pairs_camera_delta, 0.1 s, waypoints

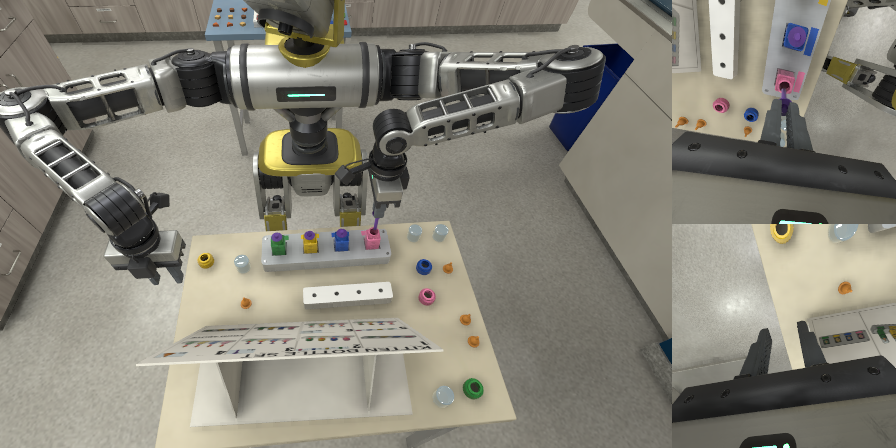R -326 102 697, -2 59 81, 100 -6 7, 34. L 92 -31 778, -2 59 81, -9 -80 59, 8. Base. Camera 1614, 2 -59 -81

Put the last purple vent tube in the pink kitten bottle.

R: position x=+0 y=+0 z=+0 rotation rx=-0.1 ry=+0.1 rz=-0.1 | L: position x=-3 y=+28 z=+38 rotation rx=-0.1 ry=+0.4 rz=+0.2 grip=-8 | base forward=+0 left=+0 turn_left=+0.0
